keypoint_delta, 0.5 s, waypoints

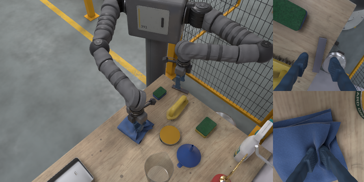R -41 1061 513, 0 100 -7, 69 -5 -72, 4. L 192 1015 763, 0 100 0, 49 -1 87, 43. Camera 1086, -4 82 57, 100 5 0

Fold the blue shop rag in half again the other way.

R507480499504500498498501504 L500500500
